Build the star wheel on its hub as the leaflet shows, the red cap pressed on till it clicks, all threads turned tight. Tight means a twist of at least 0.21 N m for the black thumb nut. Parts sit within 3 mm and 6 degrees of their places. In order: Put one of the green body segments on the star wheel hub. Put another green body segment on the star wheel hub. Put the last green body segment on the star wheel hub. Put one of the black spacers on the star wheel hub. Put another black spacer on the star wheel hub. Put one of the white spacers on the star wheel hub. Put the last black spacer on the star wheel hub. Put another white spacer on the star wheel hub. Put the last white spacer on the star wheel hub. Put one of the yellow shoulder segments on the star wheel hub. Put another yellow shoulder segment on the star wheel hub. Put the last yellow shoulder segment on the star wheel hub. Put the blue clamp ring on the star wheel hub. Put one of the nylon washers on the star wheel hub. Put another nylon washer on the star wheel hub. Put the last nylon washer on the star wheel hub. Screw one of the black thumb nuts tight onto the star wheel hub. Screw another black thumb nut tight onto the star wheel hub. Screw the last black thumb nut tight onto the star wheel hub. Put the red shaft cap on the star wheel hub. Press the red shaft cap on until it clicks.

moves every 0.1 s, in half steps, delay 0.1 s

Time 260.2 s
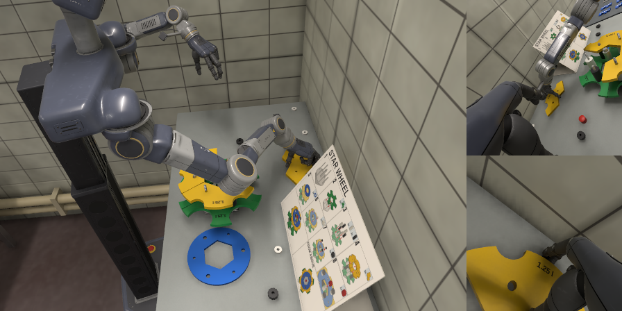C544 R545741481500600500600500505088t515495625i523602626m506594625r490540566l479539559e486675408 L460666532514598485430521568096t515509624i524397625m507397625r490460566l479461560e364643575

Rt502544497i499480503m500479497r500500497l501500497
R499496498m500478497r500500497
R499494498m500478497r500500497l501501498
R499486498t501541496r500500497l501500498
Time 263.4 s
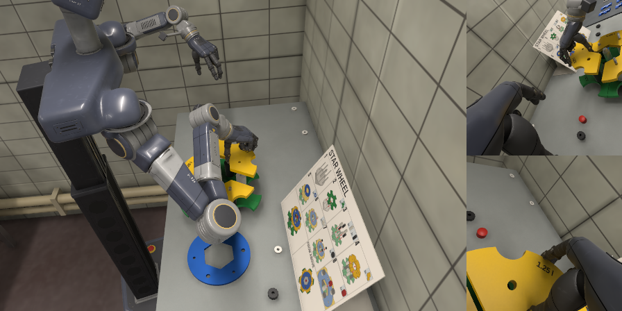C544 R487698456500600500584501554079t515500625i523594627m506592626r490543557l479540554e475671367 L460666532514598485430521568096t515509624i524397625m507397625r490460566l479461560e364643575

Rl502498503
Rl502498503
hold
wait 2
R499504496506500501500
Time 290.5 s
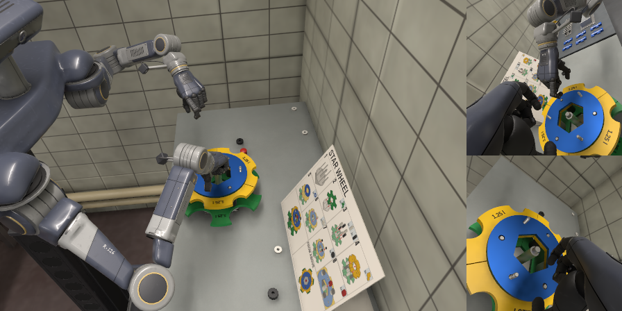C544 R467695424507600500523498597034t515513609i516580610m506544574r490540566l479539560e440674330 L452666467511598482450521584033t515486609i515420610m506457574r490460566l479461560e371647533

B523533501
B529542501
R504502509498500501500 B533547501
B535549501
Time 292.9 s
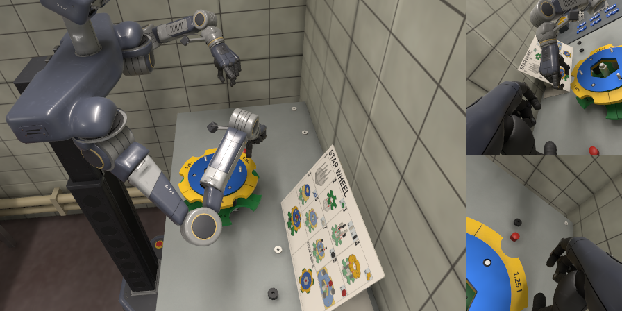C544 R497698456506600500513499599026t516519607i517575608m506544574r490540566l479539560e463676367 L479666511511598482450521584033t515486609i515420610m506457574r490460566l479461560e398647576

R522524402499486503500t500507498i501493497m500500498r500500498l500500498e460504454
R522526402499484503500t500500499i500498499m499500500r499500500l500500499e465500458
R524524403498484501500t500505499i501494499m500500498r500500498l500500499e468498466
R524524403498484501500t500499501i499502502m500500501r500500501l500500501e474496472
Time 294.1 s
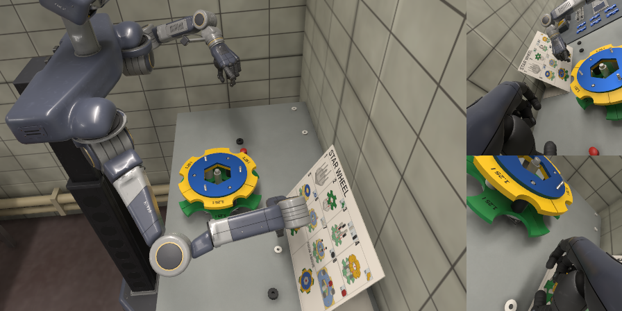C544 R513721395501600501479499598021t516522607i517572607m506544574r490540566l479539559e448674349 L479666511511598482450521584033t515486609i515420610m506457574r490460566l479461560e398647576

R506570470498486501500e518502517
R503558486498490501500
R499540496497494499500
R497520499
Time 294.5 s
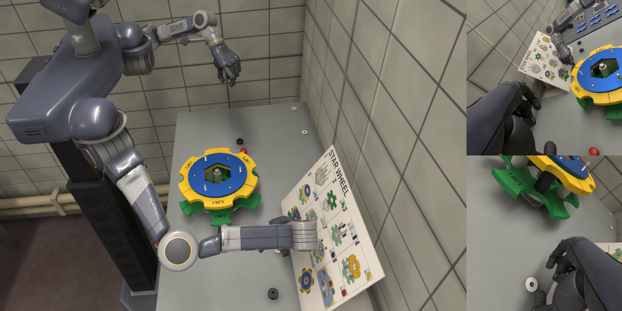C544 R514735389500600501471499596021t516522607i517572607m506544574r490540566l479539559e452675352 L479666511511598482450521584033t515486609i515420610m506457574r490460566l479461560e398647576

R496506501
R498500501
hold
hold
hold
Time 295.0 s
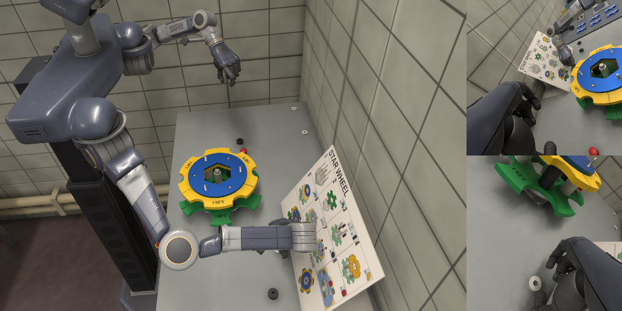C544 R514736389500600500470500595021t516522607i517572607m506544574r490540566l479539559e452676353 L479666511511598482450521584033t515486609i515420610m506457574r490460566l479461560e398647576

hold
R498498501
hold
R498498501
R498498501
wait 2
R497514499
R500530500503498501500
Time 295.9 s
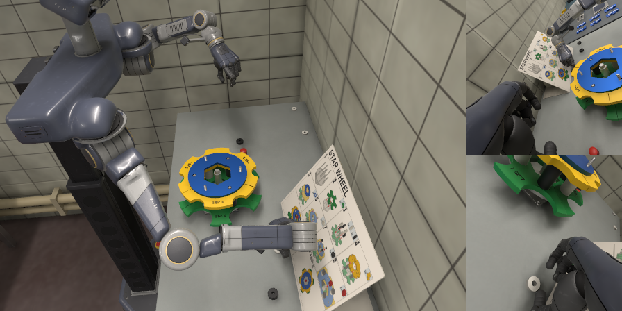C544 R515736390500600500470500595021t516522607i517572607m506544574r490540566l479539559e452676353 L479666511511598482450521584033t515486609i515420610m506457574r490460566l479461560e398647576

R500532500
R497526499
R497522499
R497516499
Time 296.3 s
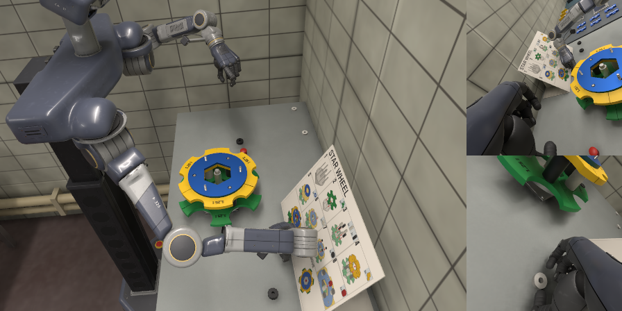C544 R515743390500600501469499595021t516522607i517572607m506544574r490540566l479539559e453677356 L479666511511598482450521584033t515486609i515420610m506457574r490460566l479461560e398647576

R497508499
hold
hold
Rt501504499i501496500
Rt501505499i501495500
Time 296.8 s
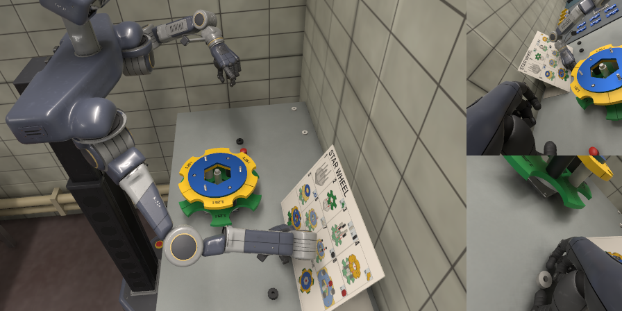C544 R515745390500600501469499595021t516522607i517572607m506544574r490540566l479539559e453678357 L479666511511598482450521584033t515486609i515420610m506457574r490460566l479461560e398647576

Rt501505500
Ri500495500
Ri500495500
Rt500501500i500495500
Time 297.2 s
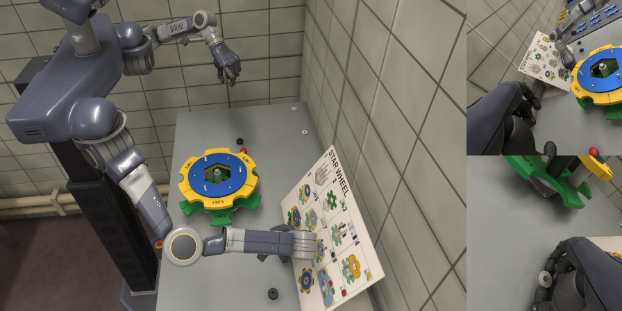C544 R515745390500600501469499595013t517527606i518567607m506544574r490540566l479539559e453678357 L479666511511598482450521584033t515486609i515420610m506457574r490460566l479461560e398647576

Rt500502500i500495500
Rt500504500i501495500
Rt500501499i500499499
Rt500503498i500497498m500500498r500500498l500500498
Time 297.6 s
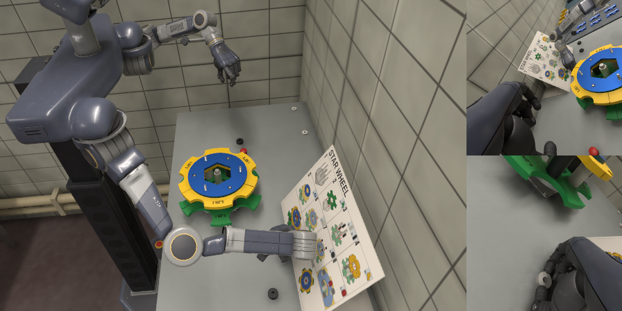C544 R515745390500600501469499595010t517528607i518562608m506543574r490540566l479539559e453678357 L479666511511598482450521584033t515486609i515420610m506457574r490460566l479461560e398647576

Rt501505497i501495497m500500497r500500497l501500497
R498496501m500500497
R498490501t500506498i501492497m500500497r500500497l501501497
R499480498m500500497r500500497
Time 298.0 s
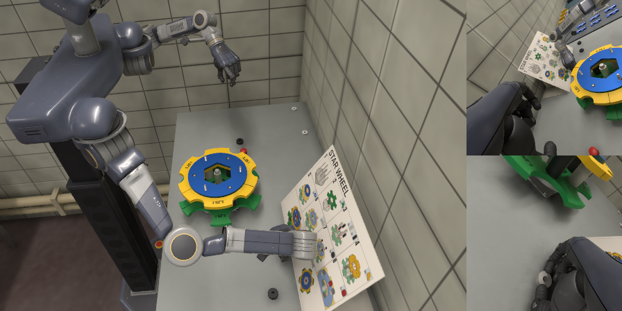C544 R515745390500600501469499595009t518530606i518563608m506544571r490540563l479539557e453678357 L479666511511598482450521584033t515486609i515420610m506457574r490460566l479461560e398647576

R497466499m500500497l500500498
R494444502500504500500m500500497r500500497l500500498e490486478
R487424506500506500500e483484470
R476412514500508500500m500500497r500501497l500501498e476490470
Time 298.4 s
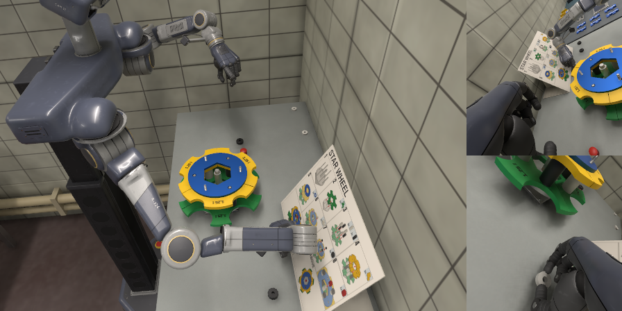C544 R514737390500600501470499595009t518529607i518562608m506544567r490540560l479540554e452676354 L479666511511598482450521584033t515486609i515420610m506457574r490460566l479461560e398647576

R462410523500510500500e470498472
R449418531500508500500
R438428541500508500500m500501498r499501499l500501499
R430440546501508502500
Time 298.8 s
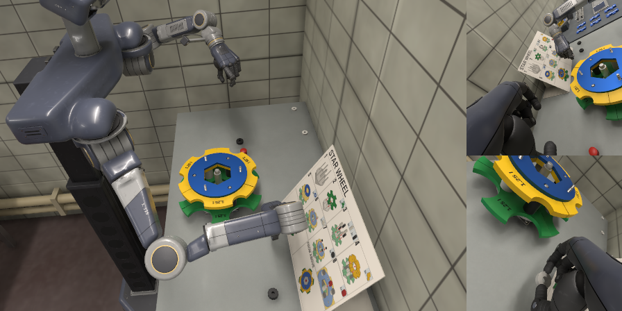C544 R507718395501600500476500597009t518529607i518562608m506544564r490541557l479541552e445675347 L479666511511598482450521584033t515486609i515420610m506457574r490460566l479461560e398647576

R425448549501508502500
R420458553501508502500r500501499e460518498
R417464552500508500500e461518499
R415468553500508500500e464520504
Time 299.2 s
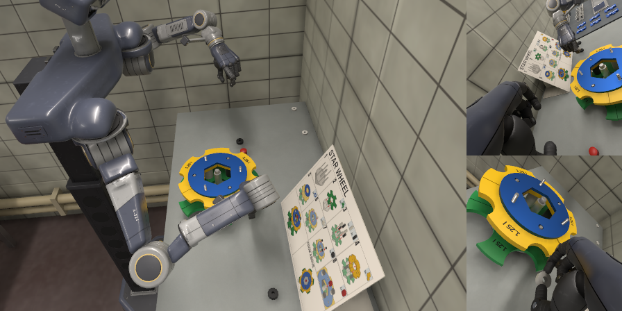C544 R491707405500600500483500598009t518529607i518562608m506545563r490542557l478541552e435679346 L479666511511598482450521584033t515486609i515420610m506457574r490460566l479461560e398647576

R415468553501508502500e469522508
R418468554501510502500e473518510
R418470554501510502500e479516512
R424478548501508502500
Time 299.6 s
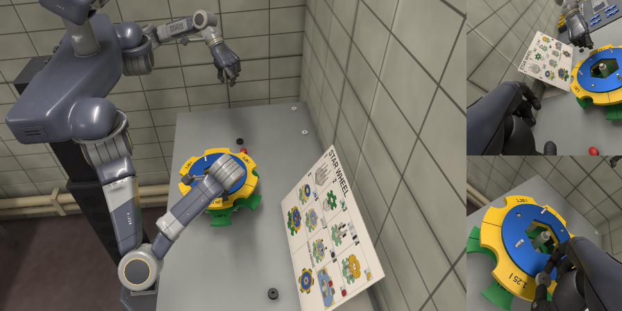C544 R473700417501600500490500599009t518529607i518562608m506545563r490542556l478541551e428684347 L479666511511598482450521584033t515486609i515420610m506457574r490460566l479461560e398647576

R437490539500508500500
R460510524
R482526509501502502500
R494522502
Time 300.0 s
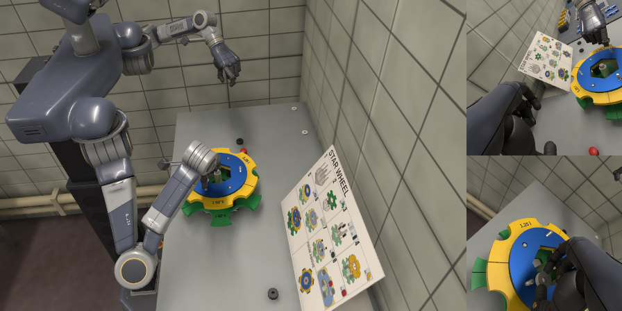C544 R460698426501600500495500600009t518529607i518562608m506545563r490542556l478541551e423688350 L479666511511598482450521584033t515486609i515420610m506457574r490460566l479461560e398647576

hold
hold
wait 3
R498500497
hold
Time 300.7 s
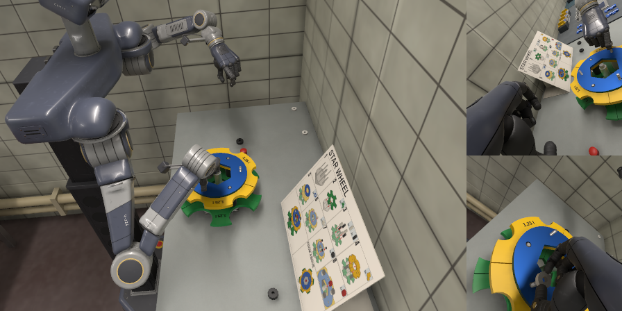C544 R459701426500600500495500600009t518529607i518562608m506545563r490542556l478541551e421689351 L479666511511598482450521584033t515486609i515420610m506457574r490460566l479461560e398647576

hold
R499500498
hold
R499502498
R498510501
R498518501
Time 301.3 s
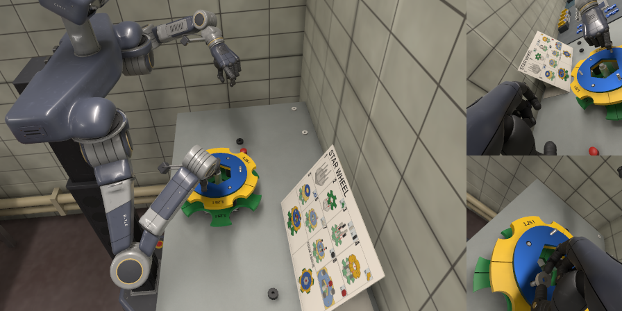C544 R460701426500600500495500600009t518529607i518562608m506545563r490542556l478541551e420689351 L479666511511598482450521584033t515486609i515420610m506457574r490460566l479461560e398647576

R500520500
R499518498
R497516499
R499516498
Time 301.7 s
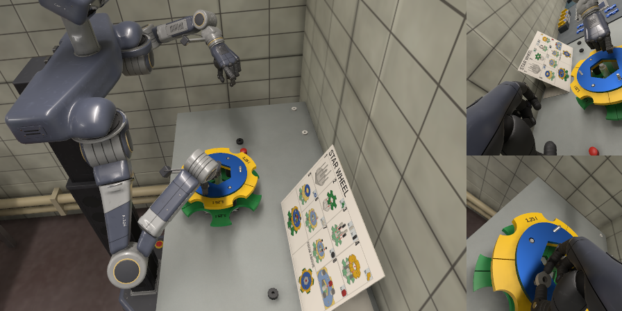C544 R460705426500600500495500600009t518529607i518562608m506545563r490542556l478541551e417690352 L479666511511598482450521584033t515486609i515420610m506457574r490460566l479461560e398647576

R499518498
R497516499
R497510499
hold
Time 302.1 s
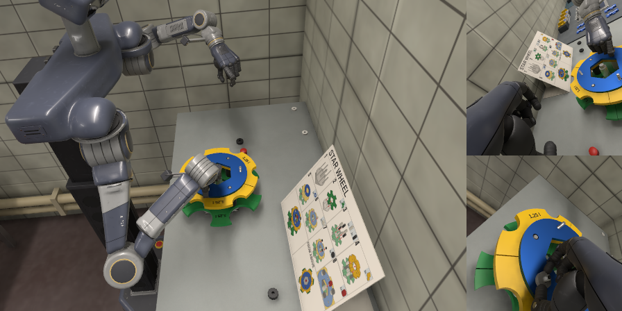C544 R460709426500600500495500600009t518529607i518562608m506545563r490542556l478541551e415691352 L479666511511598482450521584033t515486609i515420610m506457574r490460566l479461560e398647576

hold
Rt499504498i501494497 L512512511501484502500t501496497i501504497
R499500498t500501499i501498499 L529528526504468502500t501495497i501505497
R499494498t500499500i500501500 L541540537504464502500
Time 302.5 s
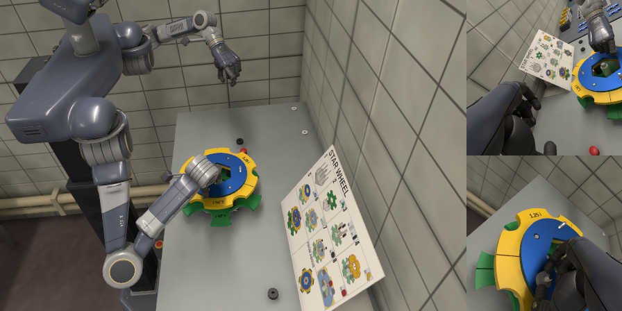C544 R460710426500600500495500600009t518530607i518562608m506545563r490542556l478541551e414691352 L480667512511598483446520582032t516485609i515421609m506457574r490460566l479461560e398647576

R499486498t500497500i500502500 L550546544504464502500t500496500i500502500e498500501
R499472498t500496500i499503500 L554548546504462502500t500495499i501505499m500500499r500500499l500500499e504498502
R499456496502502499500t499495501i499504500 L555548547504462502500t500498500i500503500m500499500r500500501l500501500e511496502
R511446476504510499500t499494500i499508500m500499505r500499502l500499502 L555548547504462502500t501496499i501505499m500500499r500500499l500500499e518498502
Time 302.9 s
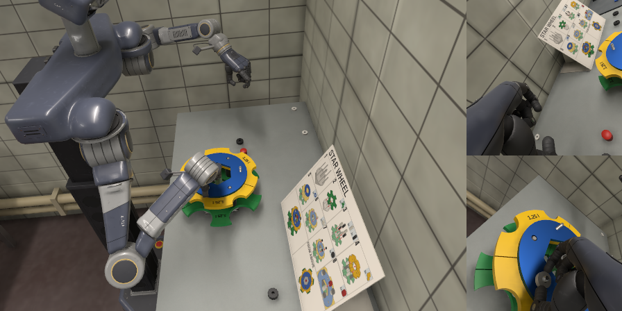C544 R460706426500600500495500600013t518527607i518565608m506545563r490542556l478541551e417691352 L491677521513599489425517564023t516479606i516426607m506457574r490460566l479461559e397647576

R520442454506516501500i499506499m500498507r500498506l501498505 L552550547504464502500t501490498i502510497m500500497r500500497l500500498e523500502
R529442438507518500500t500498499m500499508r500500505 L552550547502464503500t500501500i500501500m500501500r499500500l500499500
R535444429509518499500m500500506r500500503l500499502 L554548546502462503500i499496502m500500501r500500501l500500501
R539446424507518500500m500501504r500500502l500500502 L554548546502462503500t500506501m500500502r500500502
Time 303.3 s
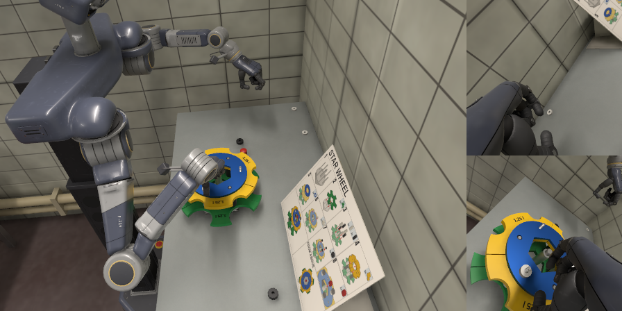C544 R464694418500600504505496600021t517521607i517572608m506543570r490541561l479540556e418687348 L503688533512599494410513541012t517473605i518434605m506457572r490460564l479461558e402647576

R539446424507518500500r500500502 L555548547502462503500
R537446425507518500500r500500502 L556550549502462503500
R534448425506518498500m500500501r500500502l500500502e501466468 L555550547502464503500e551514493
R535448426508518497500r500500502e502464470 L555548547502464503500
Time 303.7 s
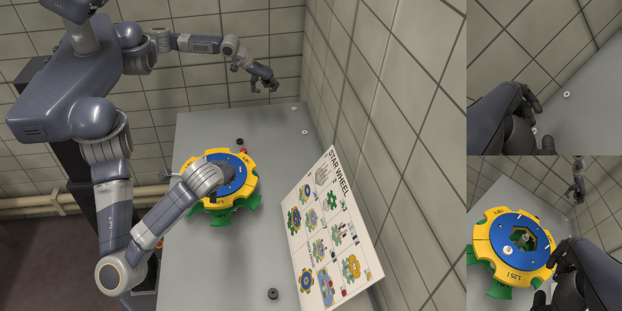C544 R473682402502599510519489598022t517521607i517572608m506544574r490541563l478539557e418681343 L516699543510600498401510514021t517479606i517428608m506457574r490460566l478461559e412650575

R535448429508518497500e502466474 L555548547502462503500
R530454437506518498500r500499501l501500501 L555550547501462504500
R526462445505518497500r500499501 L555550550501462504500
R519470456507518496500 L555550550499462503500
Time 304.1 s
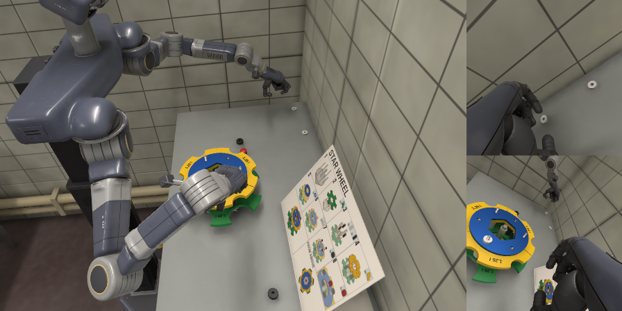C544 R481671387505599516532484593022t517521607i517572608m506544574r490541565l478539559e418674337 L528711554506600501401506486022t517479606i517428608m506457574r490460566l478461559e424654572

R512478468507516496500 L556548549499462503500
R506488484503510498500 L555548547499462503500
R499496496 L554548549499462503500e577506457
L551552545498464504500
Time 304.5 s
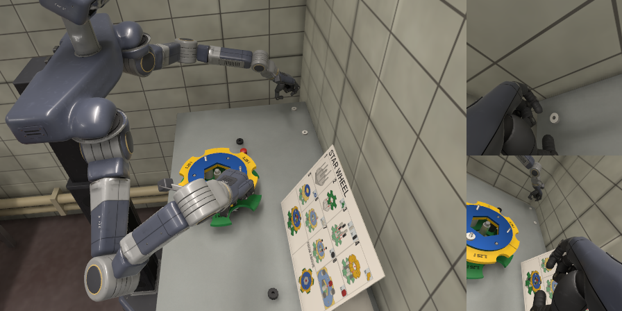C544 R485666380509598519542479588022t517521607i517572608m506544574r490540566l479539560e417673336 L541722565503600501409503459022t517479606i517428608m506457574r490460566l478461559e438659565

L545552540498464504500
L524550522499474503500
L507540507500484500500
L499522503
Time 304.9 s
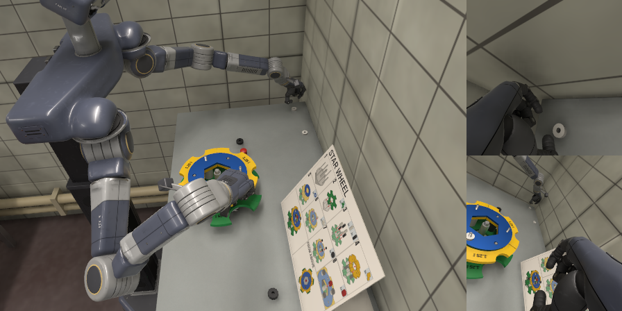C544 R485666380509598519542479588022t517521607i517572608m506544574r490540566l479539560e417673336 L550733573499600500421499438022t517479606i517428608m506457574r490460566l478461559e453660554

hold
hold
hold
hold
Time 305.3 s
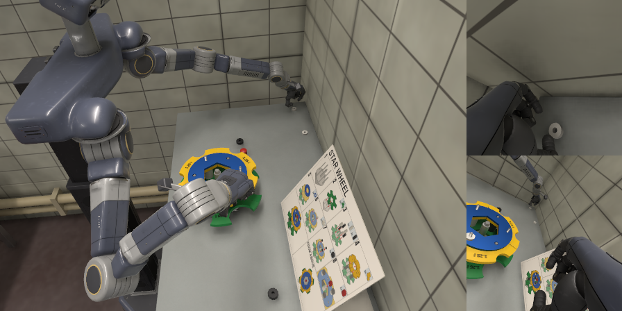C544 R484666380509598519542479588022t517521607i517572608m506544574r490540566l479539560e417673336 L550736574500600500423500436022t517479606i517428608m506457574r490460566l478461559e454662552

hold
R498498501
L498498501
hold
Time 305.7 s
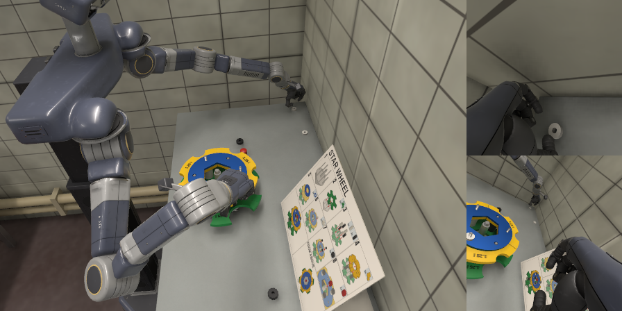C544 R485666380509598519542479588022t517521607i517572608m506544574r490540566l479539560e417673336 L550736574500600500423500436022t517479606i517428608m506457574r490460566l478461559e454662552

R498500501
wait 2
L493512497
L489528495
L491532497
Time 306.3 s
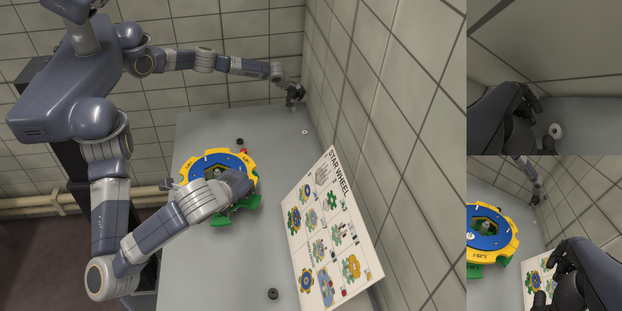C544 R485666380509598519542479588022t517521607i517572608m506544574r490540566l479539560e417673336 L550737574500600500423500436022t517479606i517428608m506457574r490460566l478461559e454662552

L494526499
L497520499
L499514498
L497508499
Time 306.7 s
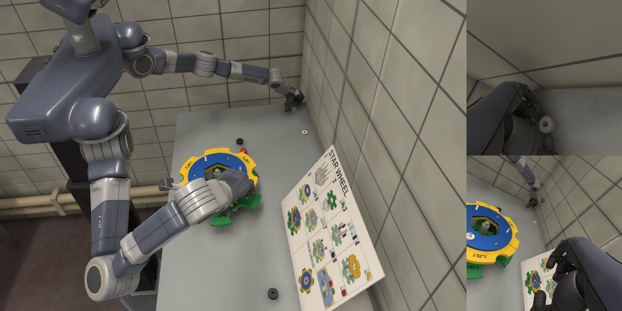C544 R485666380509598519542479588022t517521607i517572608m506544574r490540566l479539560e417673336 L549744573499600500423500436022t517479606i517428608m506457574r490460566l478461559e455665549

hold
hold
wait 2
Lt500496500i500504500
Lt500495500i500505500
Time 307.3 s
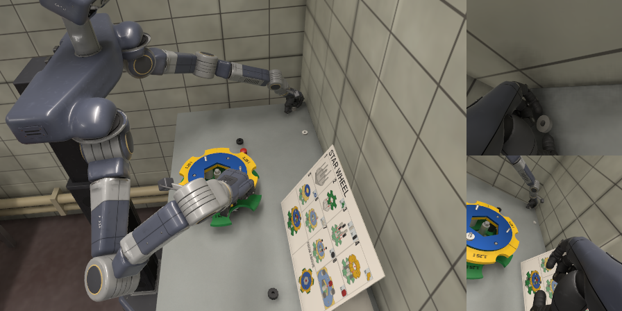C544 R485666380509598519542479588022t517521607i517572608m506544574r490540566l479539560e417673336 L549745573500600500423500436021t517479606i517428608m506457574r490460566l478461559e455665548

Li500505500
Li501505500
Li501505500
Lt501498500i501505500
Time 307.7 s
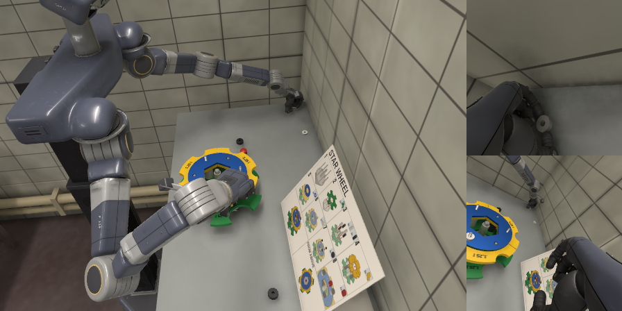C544 R485666380509598519542479588022t517521607i517572608m506544574r490540566l479539560e417673336 L549745573500600500423500436013t517474606i517434608m506457574r490460566l478461559e455665548

Lt501497500i501505500
Lt500496500i500505500
Lt500499499i500502498
Lt500497498i501504497m500500498r500500498l501500498
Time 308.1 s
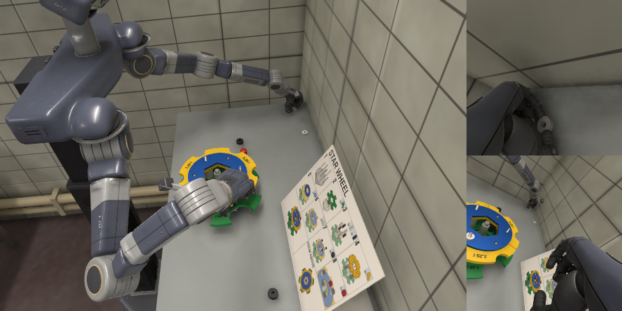C544 R485666380509598519542479588022t517521607i517572608m506544574r490540566l479539560e417673336 L549745573500600500423500436010t517472607i518438609m506457574r490460566l478461559e455665548

Lt500495497i501506496m500500497r500500497
L497494499t500495498m500500497l501499497
L497488499t500495498i501508497m500500497r500500497
L497478499m500500497r500500497l501500498
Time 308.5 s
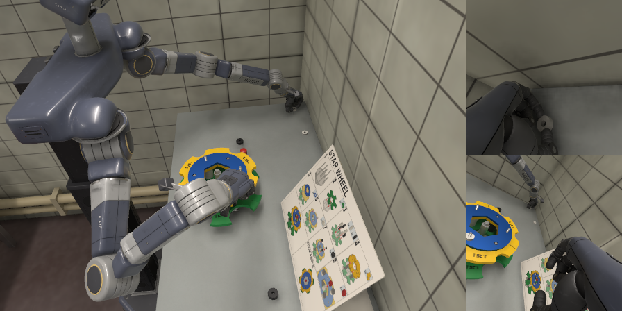C544 R485666380509598519542479588022t517521607i517572608m506544574r490540566l479539560e417673336 L549744573499600500423500436009t518471606i518437608m506457571r490460563l479460557e455665548

L495466496500502500500t499496498m500500497l500500498
L479456475500516500500m500500497r500500497l500500498e465484545
L460454454500530500500
L444460436500534500500m500500497r500499497l500499498
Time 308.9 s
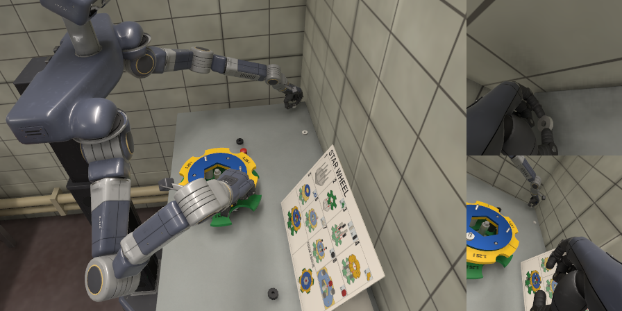C544 R485666380509598519542479588022t517521607i517572608m506544574r490540566l479539560e417673336 L547737570500600500418500442008t518470606i518437609m506457567r490460560l479460554e451663554

L437466426500536500500
L435472423498538501500e438498536
L437472422498538501500m500499498r500499498l500499498e443492530
L437472422498536501500e450490526
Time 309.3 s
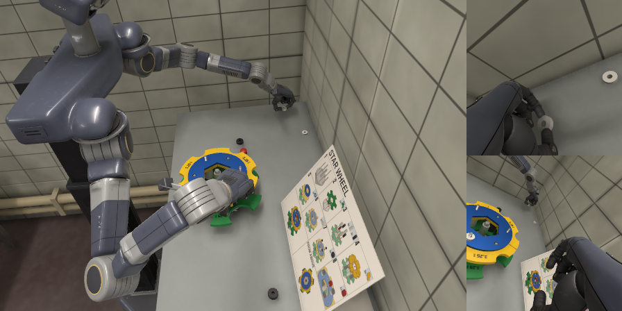C544 R485666380509598519542479588022t517521607i517572608m506544574r490540566l479539560e417673336 L534730554500600501406500466008t518470606i518437609m506456565r490459558l478459552e435663565

L437472422498536501500e457490521
L435472423498538501500m500499499r499498499e460488519
L436472425500538500500e465484516
L437472422500538500500e473482513
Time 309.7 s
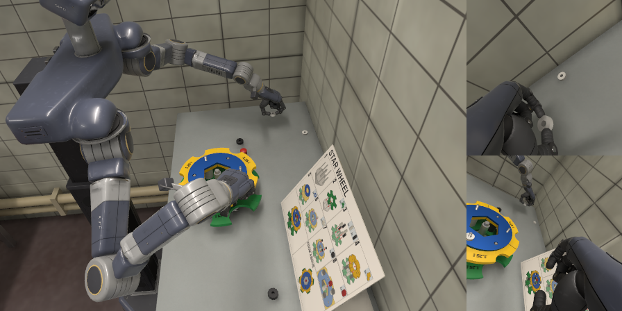C544 R485666380509598519542479588022t517521607i517572608m506544574r490540566l479539560e417673336 L520724537500600501400500493009t518470606i518437609m506455563r490457556l478458551e425661570

L437472422498536501500e479480512
L438472424498536501500
L438472424498538501500
L438472424498538501500
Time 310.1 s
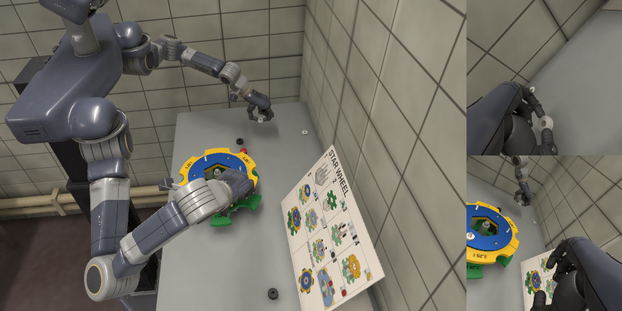C544 R485666380509598519542479588022t517521607i517572608m506544574r490540566l479539560e417673336 L507718520501600500402501521009t518470606i518437609m506455563r489457556l478458551e418657573

L437470426500536500500
L436470425501536502500e509476506
L438472424499536503500e518474505
L438472424498536501500e520480501
